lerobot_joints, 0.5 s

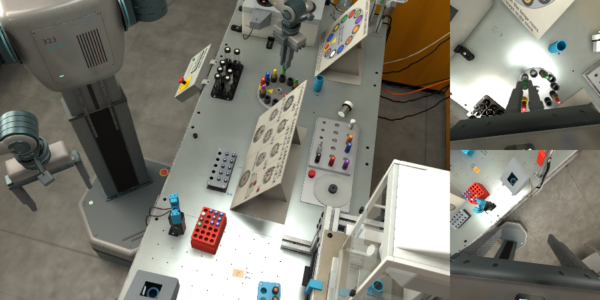R joints 109 41 -96 121 -74 88 -101, 493 -170 1304, 0 0 -100, 0 -100 0, 128. L joints 101 128 -121 103 -102 70 -98, 120 737 1014, 0 0 -100, 98 22 0, 15. Torso joints 941. Base. Camera 1128 -26 2254, -50 24 -83, 44 90 0
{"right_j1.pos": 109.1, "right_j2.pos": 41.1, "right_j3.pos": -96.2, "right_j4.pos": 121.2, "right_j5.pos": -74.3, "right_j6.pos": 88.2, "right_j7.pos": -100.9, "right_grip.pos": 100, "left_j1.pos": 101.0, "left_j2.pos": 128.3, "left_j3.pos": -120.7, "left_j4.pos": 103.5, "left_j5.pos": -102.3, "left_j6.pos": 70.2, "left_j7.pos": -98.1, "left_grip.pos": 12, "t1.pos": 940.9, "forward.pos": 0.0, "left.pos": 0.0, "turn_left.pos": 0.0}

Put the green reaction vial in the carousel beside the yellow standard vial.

{"right_j1.pos": 109.2, "right_j2.pos": 41.0, "right_j3.pos": -96.2, "right_j4.pos": 121.2, "right_j5.pos": -74.3, "right_j6.pos": 88.2, "right_j7.pos": -100.9, "right_grip.pos": 100, "left_j1.pos": 103.8, "left_j2.pos": 127.3, "left_j3.pos": -126.9, "left_j4.pos": 100.8, "left_j5.pos": -104.0, "left_j6.pos": 66.2, "left_j7.pos": -98.1, "left_grip.pos": 0, "t1.pos": 940.2, "forward.pos": 0.0, "left.pos": 0.0, "turn_left.pos": 0.0}
